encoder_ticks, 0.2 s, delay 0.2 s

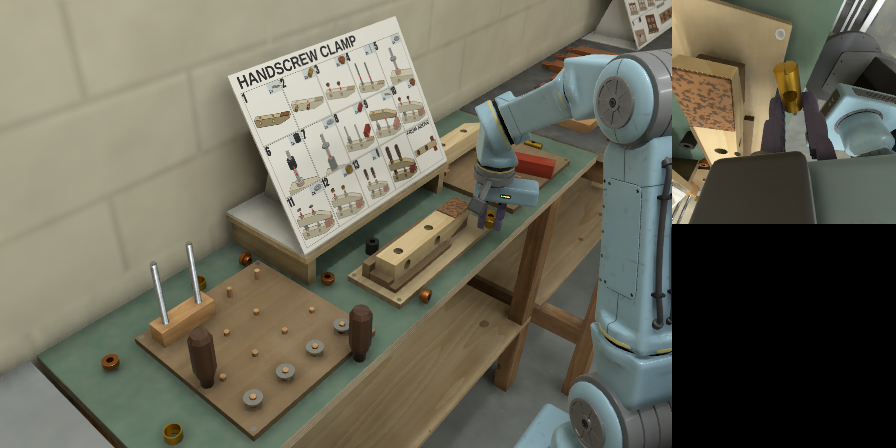R joints 32 11 -1 115 -16 63 13, 398 -218 50, 0 1 -100, -90 -45 -1, 17. Torso joints 300. Base. Camera 11 637 665, 54 -62 -57, -75 -66 0
2413,2178,2036,3352,1862,2767,2194,17,300,0,0,2048

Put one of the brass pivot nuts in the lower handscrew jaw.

2353,2107,2119,3442,1853,2749,1994,0,300,0,0,2048
